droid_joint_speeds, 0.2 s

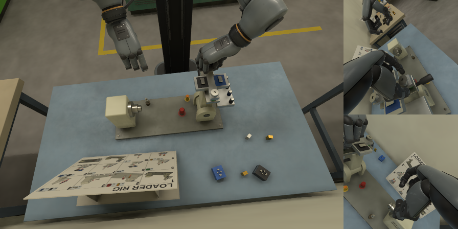R joints 90 92 -86 122 -100 51 -138, 500 -171 318, 0 0 -100, 97 26 0, 17, tips 17 23 107, 26 69 109, 6 44 75, -13 40 66. L joints 67 66 -62 115 105 -58 -28, 514 65 275, -1 1 -100, -7 100 1, 20, tips 17 -21 124, 26 -72 125, 6 -44 74, -13 -41 66. Torso joints 687. Base. Camera 881 -75 752, -40 -1 -92, 10 99 -5

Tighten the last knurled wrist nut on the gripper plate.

[0.00, 0.00, 0.00, 0.00, 0.00, 0.00, 0.00, 0.83, 0.000, 0.000, 0.000, 0.000, 0.000, 0.000, 0.000, 0.000, 0.000, 0.000, 0.000, 0.000, -0.02, 0.37, -0.34, 0.71, -1.55, 0.58, 2.52, 0.79, 0.000, 0.000, 0.000, 0.000, 0.000, 0.000, 0.000, 0.000, 0.000, 0.000, 0.000, 0.000, 0.000, 0.000, 0.000, 0.00]
